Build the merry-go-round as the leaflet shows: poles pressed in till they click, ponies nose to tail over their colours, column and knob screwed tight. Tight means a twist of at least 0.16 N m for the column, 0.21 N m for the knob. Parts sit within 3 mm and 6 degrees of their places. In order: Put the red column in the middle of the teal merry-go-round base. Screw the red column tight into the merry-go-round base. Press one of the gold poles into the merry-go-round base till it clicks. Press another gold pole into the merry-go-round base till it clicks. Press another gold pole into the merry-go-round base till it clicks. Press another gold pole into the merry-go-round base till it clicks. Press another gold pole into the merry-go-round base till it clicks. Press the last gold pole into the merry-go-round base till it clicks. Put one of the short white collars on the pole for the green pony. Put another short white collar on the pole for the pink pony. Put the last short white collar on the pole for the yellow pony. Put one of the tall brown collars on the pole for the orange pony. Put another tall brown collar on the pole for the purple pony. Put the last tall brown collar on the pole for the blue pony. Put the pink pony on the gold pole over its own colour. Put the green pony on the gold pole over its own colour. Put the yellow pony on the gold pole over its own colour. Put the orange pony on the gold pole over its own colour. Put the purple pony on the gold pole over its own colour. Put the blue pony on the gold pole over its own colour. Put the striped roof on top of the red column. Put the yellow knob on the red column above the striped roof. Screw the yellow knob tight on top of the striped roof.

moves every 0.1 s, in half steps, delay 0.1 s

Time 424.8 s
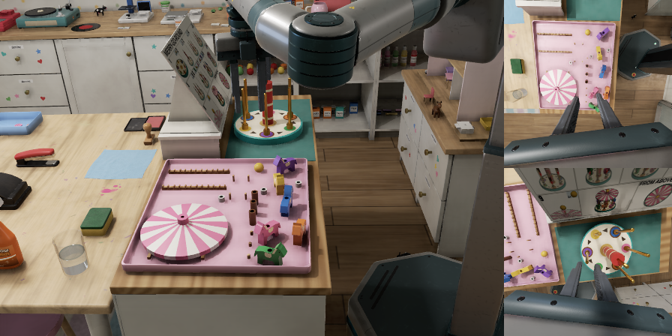C529 R507639645500600500532500595030e577571695 L498614528500600500599500511042e531555450

R503456500500500500500
hold
R503490500
hold
hold
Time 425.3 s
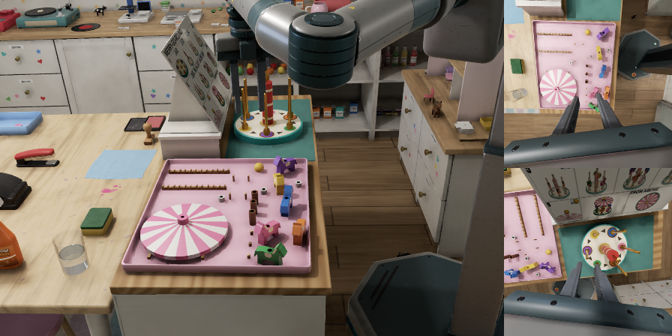C529 R507630645500600500532500595030e576566696 L498614528500600500599500511042e531555450

hold
B500502503
B499507513
B498514525
B497521537
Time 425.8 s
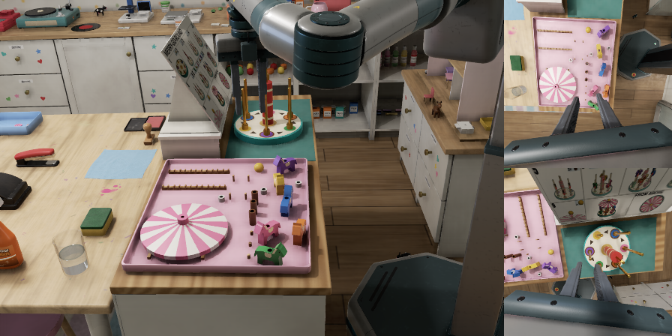C529 R505630640500600499529501596030e574566693 L499614523500600500599500514042e532555447

B496527548
B495531557
B494535564
B493539570
B492541574
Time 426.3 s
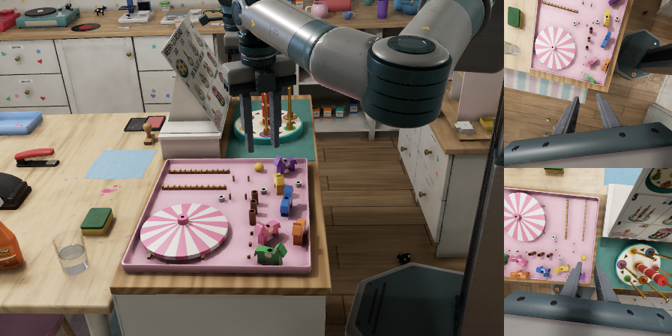C529 R488630593500600500509500600030e547566663 L507614477500600500594500534042e554555413

B492541576
B492541575
B493539572
B493536567
B494533560
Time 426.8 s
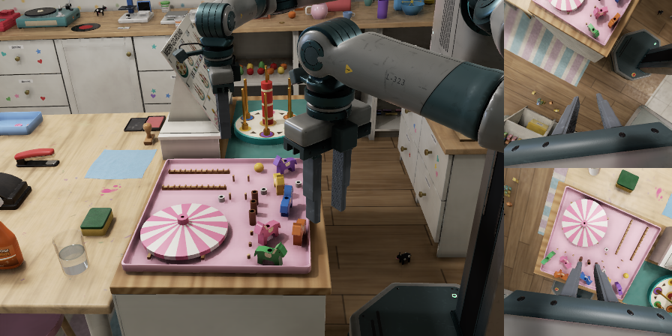C529 R483630526500600500481500598030e519566610 L533614420500600500581500559042e596555372

B495528551
B497522540
B498516529
B499509517
hold
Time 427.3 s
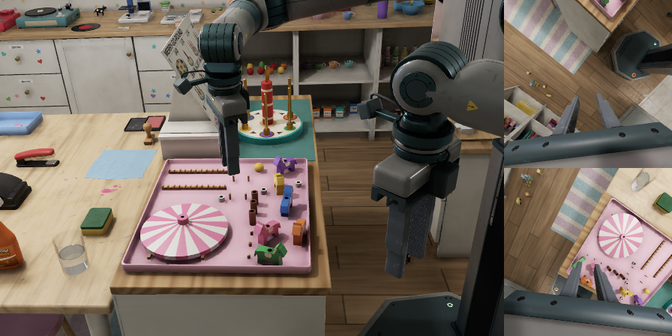C529 R488630489500600500465500594030e510566574 L554614392499600500570500571042e627555353

hold
hold
hold
hold
hold
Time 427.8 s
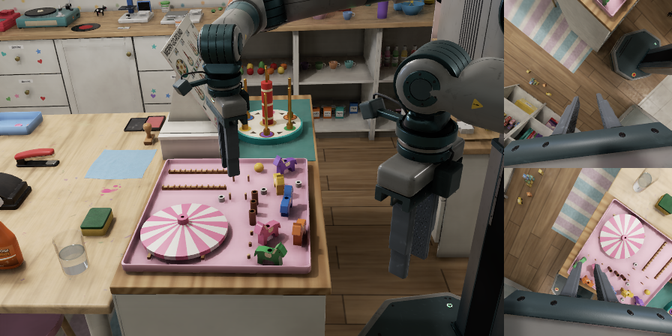C529 R488630489500600500465500594030e509566572 L554614393500600500570500571042e629555352

hold
hold
R495508524
R490520545
R486538576
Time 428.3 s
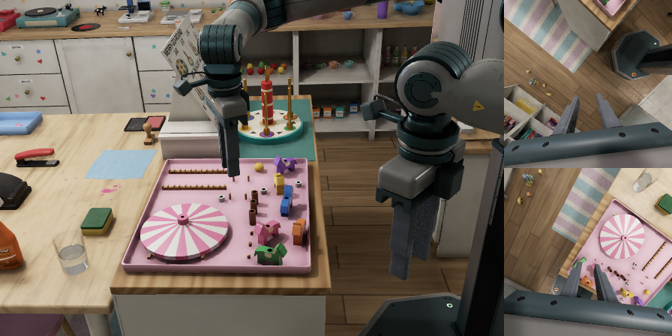C529 R487631490500600500465500594030e509566572 L554614392500600500570500571042e629555352

R484548600
R484554617
R483556623 L503498503
R481558622
R476562621
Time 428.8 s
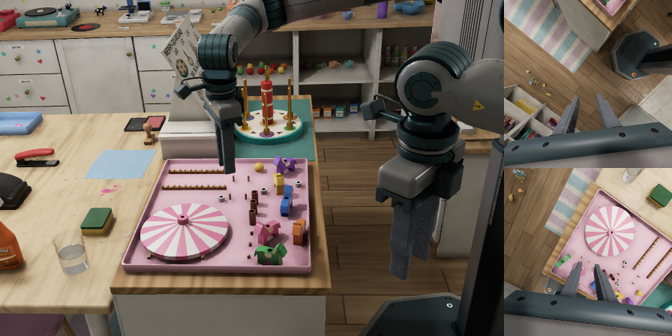C529 R484641510500600500465500594030e511572590 L554614392500600500570500571042e629555352

R475562619 L503498500
R474562618
R474560621
R472562622
R472566622
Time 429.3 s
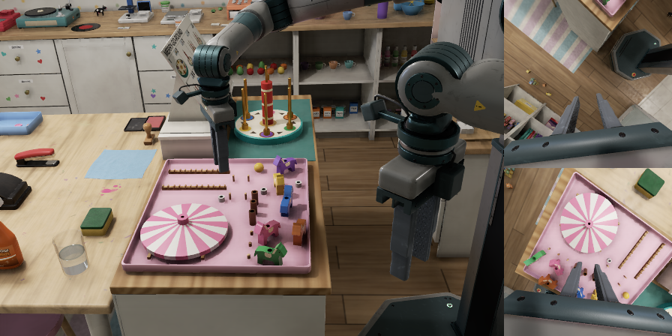C529 R478654534500600500465500594030e516577609 L555614392500600500570500571042e629555352

R472572617
R479582597
R488590572
R497586541
R502574520
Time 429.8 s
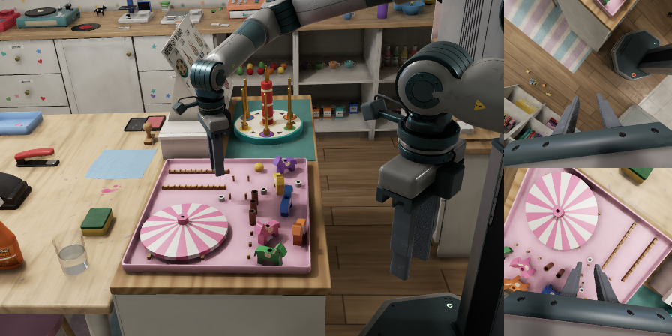C529 R474668553501600500465500594030e522583621 L555614392500600500570500571042e630554352

R504548507
R503526503
hold
hold
hold
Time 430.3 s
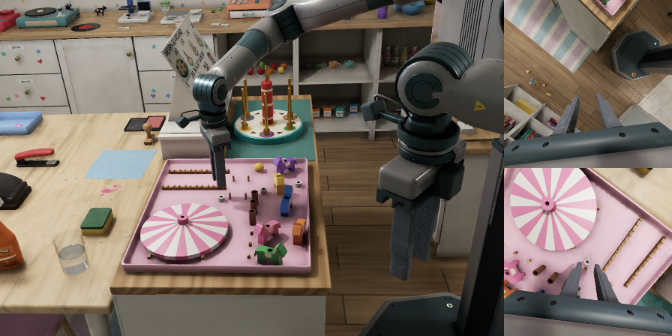C529 R474679555500600500465500594030e524588620 L555614392500600500570500571042e630554352

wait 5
R501498501
hold
hold
R503518497
R503538497
R506554497
R504560499
R504558499
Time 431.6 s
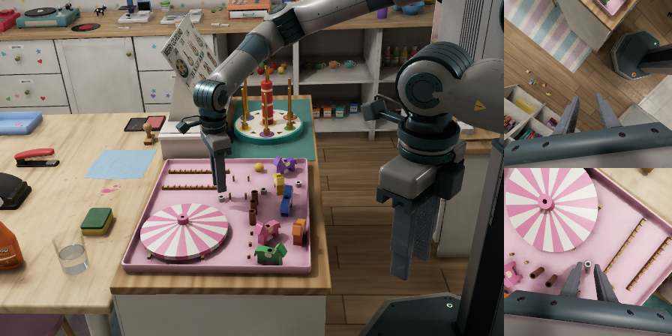C529 R474683555500600500465500594030e524591619 L555614392500600500570500571042e629555352

R501550501
R503534503
hold
hold
R501500501
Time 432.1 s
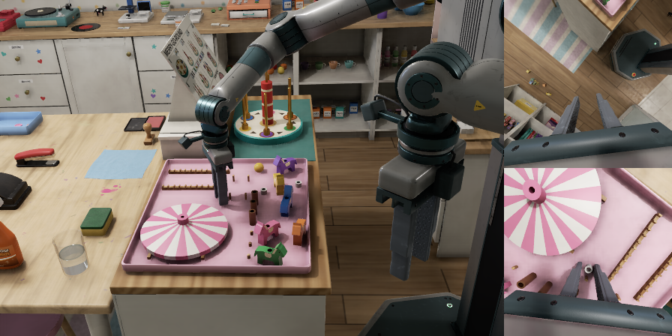C529 R474692554500600500465500594030e525595616 L554614392500600500570500571042e629555352

hold
R501498501500500500470
hold
R501498501
hold
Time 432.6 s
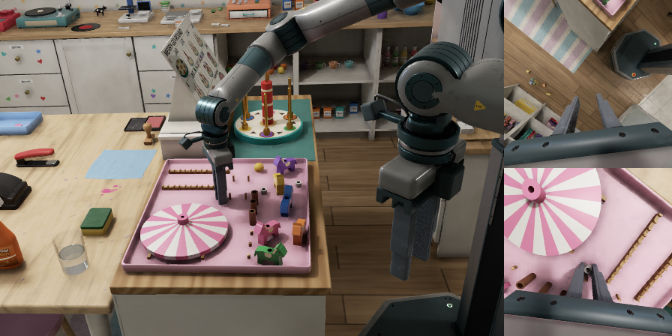C529 R474693554500600500465500594017e525596616 L555614392500600500570500571042e629555352

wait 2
R503472503
R503444503
R501408504
R503384509e488436534
R516376529
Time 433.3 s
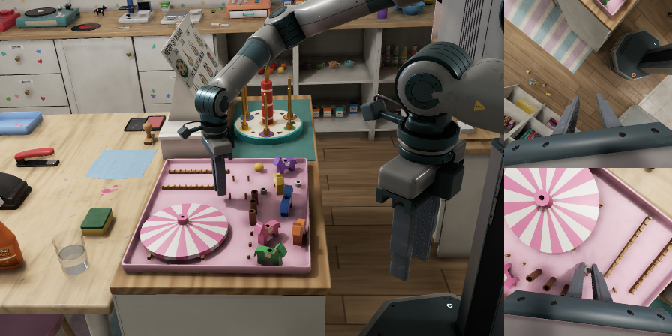C529 R474684555500600500465500594017e525592618 L554614392500600500570500571042e629555352

R531382553
R548406584
R560428605
R569446617
R568454620
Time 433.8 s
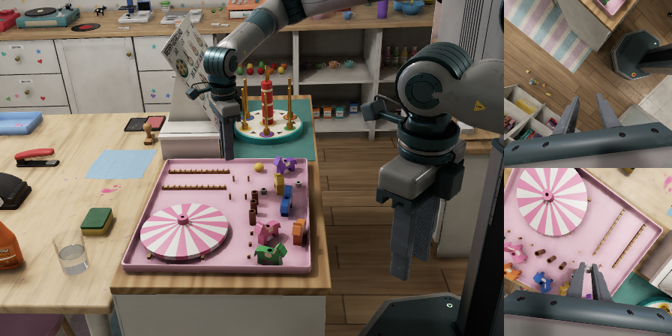C529 R481663568499600500465500594017e528580634 L555614392500600500570500571042e629555352

R570460621
R568462622
R570464624
R567464624
R566464622
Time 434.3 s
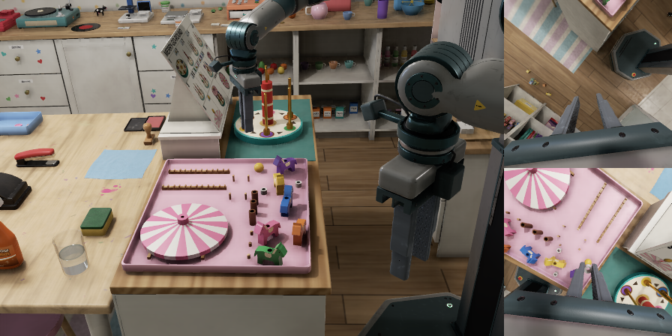C529 R494656590499600500465500594017e545573656 L555614392500600500570500571042e629555352

R563462619
R563462619
R567464621500498500500
R570470621
R571478622
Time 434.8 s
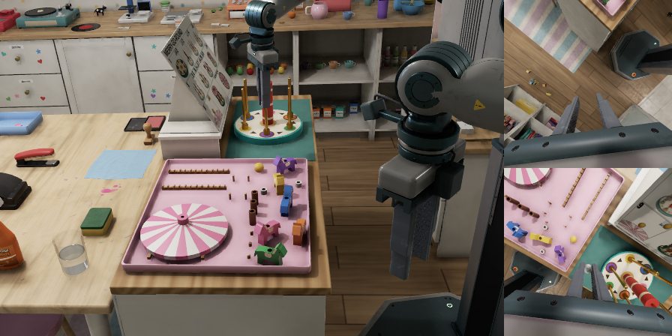C529 R508648617499600500464500593017e566564673 L554614392500600500570500571042e629555352

R571486625
R570494627
R571498628
R570500624501500499500
R560500605
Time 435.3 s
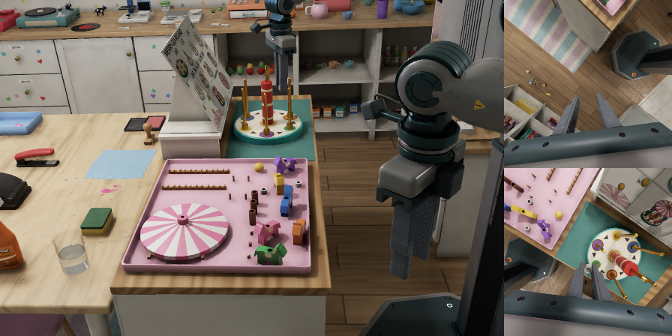C529 R522646642500600500464500593017e590555683 L555614393500600500570500571042e629555352

R548502581
R530502549
R515500525
hold
hold
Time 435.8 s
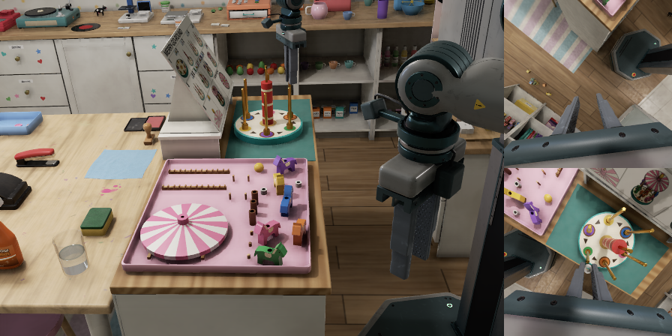C529 R529647655500600500464500593017e602550685 L555614393500600500570500571042e629555352

R504498502
hold
hold
hold
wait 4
R495504491
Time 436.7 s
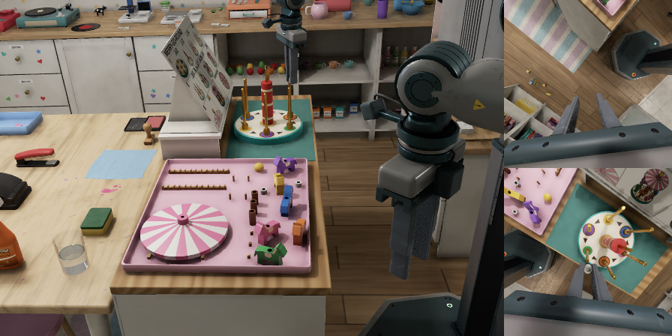C529 R529647655500600500464500593017e603549685 L554614393500600500570500571042e629555352

R486510485
R486516485
R490518490
R497520494
R500518500
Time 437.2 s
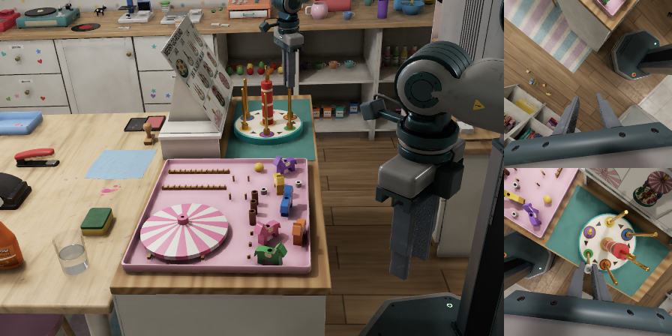C529 R527649653500600500464500593017e600551685 L554614392500600500570500571042e629555352

hold
hold
R503502500
hold
hold
